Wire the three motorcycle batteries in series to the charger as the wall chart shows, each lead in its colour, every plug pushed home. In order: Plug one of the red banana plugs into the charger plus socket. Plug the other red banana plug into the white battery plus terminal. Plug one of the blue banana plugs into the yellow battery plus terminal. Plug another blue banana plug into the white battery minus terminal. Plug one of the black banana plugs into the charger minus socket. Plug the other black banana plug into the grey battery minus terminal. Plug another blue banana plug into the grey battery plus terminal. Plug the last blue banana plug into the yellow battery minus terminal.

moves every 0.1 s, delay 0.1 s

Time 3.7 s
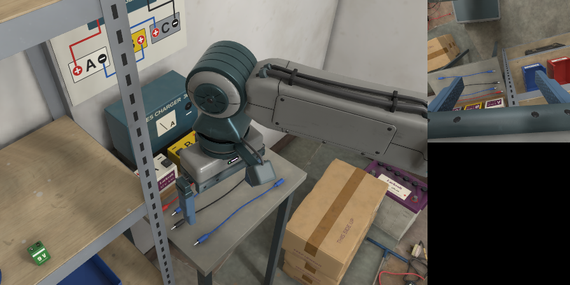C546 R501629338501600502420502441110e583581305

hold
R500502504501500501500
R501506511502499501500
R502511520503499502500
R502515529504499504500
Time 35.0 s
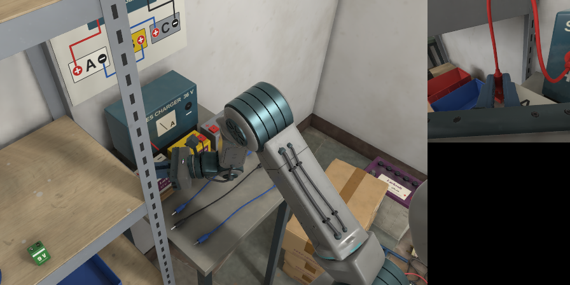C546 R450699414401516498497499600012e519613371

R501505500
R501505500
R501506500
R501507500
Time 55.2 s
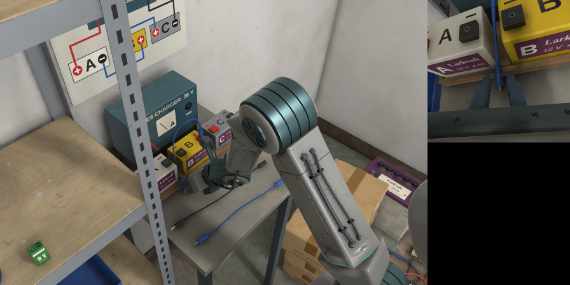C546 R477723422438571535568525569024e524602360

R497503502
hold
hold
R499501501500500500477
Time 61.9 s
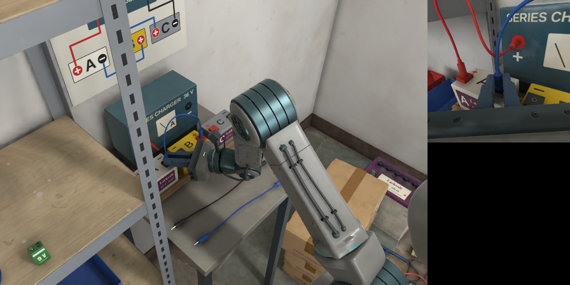C546 R464702429403517519520499598012e521613375

R500499500
hold
hold
R501499500500500500515
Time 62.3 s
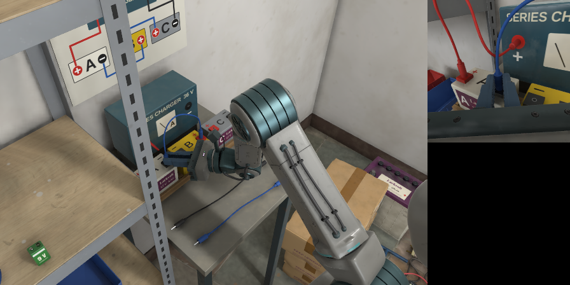C546 R464702429403518519520499598012e521613374

R501499500500500500512
hold
hold
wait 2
R507498498
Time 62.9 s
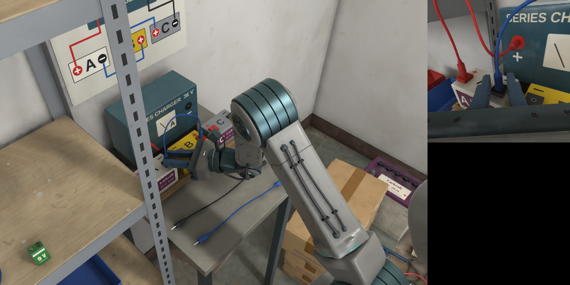C546 R464701429404518519520499598024e521613374

R514497497
R521497497501499498500
R524498498502497495500
R525499499502496491500
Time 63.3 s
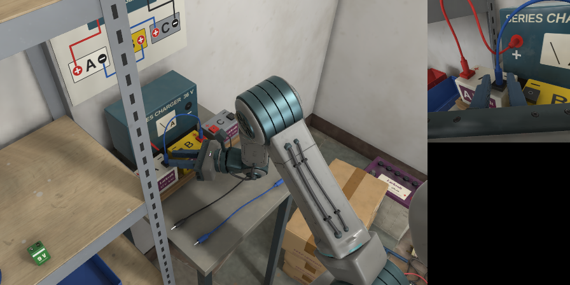C546 R471701427404520519519498598024e525610374

R525501500503495489500
R522503501504494487500
R520505502504493485500e504491491
R519505503504492484500
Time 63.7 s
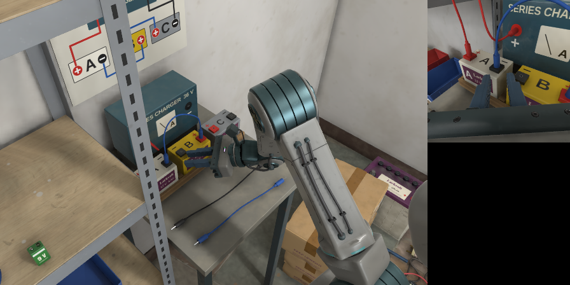C546 R481701427407536512510491599024e529605371

R520505503504492484500
R521505503504493485500
R521504503504493485500
R520504503504493485500
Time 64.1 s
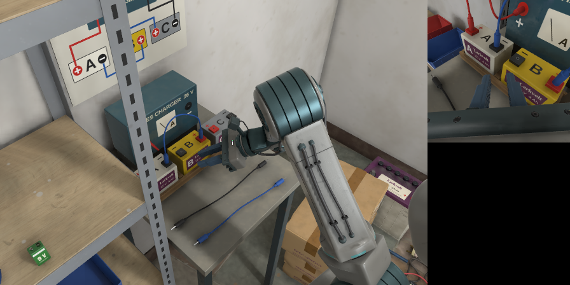C546 R490704428417556505496485599024e530602367

R521503503504493484500
R522503503504493484500
R522504504505493485500
R521504505505493485500
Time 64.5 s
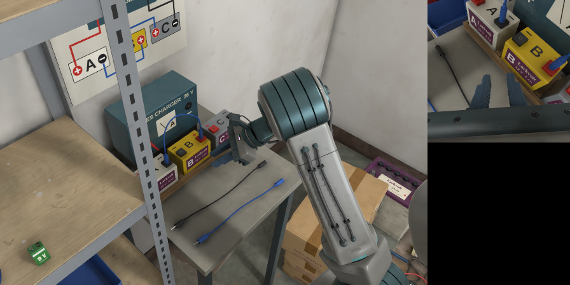C546 R499705429430571501483483597024e531600365

R521504504504493484500e492500493
R521505504504493484500
R521506506504493485500
R521506508504493485500
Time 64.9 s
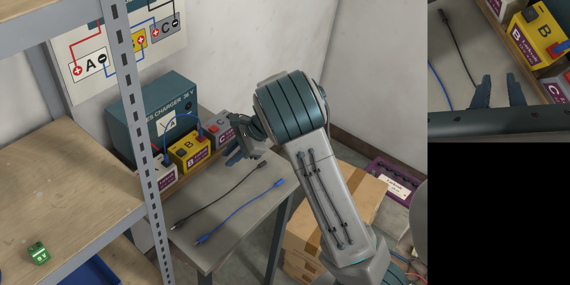C546 R509708431451587499467482593024e528600362

R520508509504493484500
R520509509505493484500
R520509510504493485500
R520509510504493485500
